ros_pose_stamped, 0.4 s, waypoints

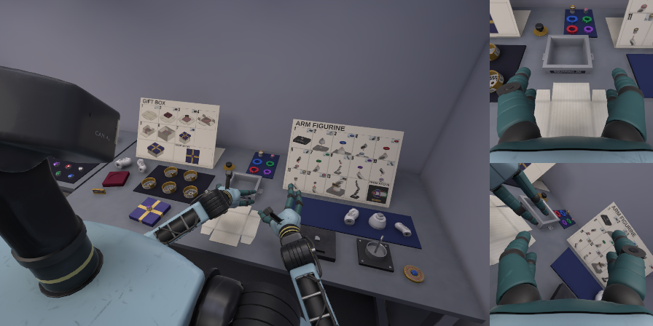R 522 -206 156, 93 33 -18, 35 -62 70, 112, tips 19 -66 131, 19 66 131, -19 66 131, -19 -66 131. L 591 -37 99, 84 -1 -55, -1 -100 0, 112, tips 19 66 131, 19 -66 131, -19 -66 131, -19 66 131. Base. Camera -64 -256 720, 79 22 -57, 27 -96 0
right_pose: {position: {x: 0.5223, y: -0.2063, z: 0.1557}, orientation: {x: 0.648, y: 0.410, z: 0.626, w: 0.141}}
right_gripper: {position: 0.1117}
right_thumb: {thumb_x: 0.0186, thumb_y: -0.0660, thumb_z: 0.1311}
right_index: {index_x: 0.0186, index_y: 0.0659, index_z: 0.1311}
right_middle: {middle_x: -0.0186, middle_y: 0.0659, middle_z: 0.1311}
right_ring: {ring_x: -0.0186, ring_y: -0.0660, ring_z: 0.1311}
left_pose: {position: {x: 0.5915, y: -0.0367, z: 0.0990}, orientation: {x: 0.880, y: -0.005, z: 0.476, w: 0.003}}
left_gripper: {position: 0.1117}
left_thumb: {thumb_x: 0.0186, thumb_y: 0.0661, thumb_z: 0.1311}
left_index: {index_x: 0.0186, index_y: -0.0661, index_z: 0.1310}
left_middle: {middle_x: -0.0186, middle_y: -0.0661, middle_z: 0.1310}
left_ring: {ring_x: -0.0186, ring_y: 0.0660, ring_z: 0.1311}
base: {forward: 0.0000, left: 0.0000, turn_left: 0.000}

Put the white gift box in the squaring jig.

right_pose: {position: {x: 0.5223, y: -0.2064, z: 0.1556}, orientation: {x: 0.648, y: 0.410, z: 0.626, w: 0.142}}
right_gripper: {position: 0.0904}
right_thumb: {thumb_x: 0.0186, thumb_y: -0.0521, thumb_z: 0.1313}
right_index: {index_x: 0.0186, index_y: 0.0527, index_z: 0.1313}
right_middle: {middle_x: -0.0186, middle_y: 0.0527, middle_z: 0.1313}
right_ring: {ring_x: -0.0186, ring_y: -0.0522, ring_z: 0.1313}
left_pose: {position: {x: 0.5918, y: -0.0370, z: 0.0667}, orientation: {x: 0.879, y: -0.005, z: 0.476, w: 0.002}}
left_gripper: {position: 0.0901}
left_thumb: {thumb_x: 0.0186, thumb_y: 0.0522, thumb_z: 0.1313}
left_index: {index_x: 0.0186, index_y: -0.0522, index_z: 0.1313}
left_middle: {middle_x: -0.0186, middle_y: -0.0523, middle_z: 0.1313}
left_ring: {ring_x: -0.0186, ring_y: 0.0522, ring_z: 0.1313}
base: {forward: -0.0001, left: 0.0000, turn_left: 0.000}
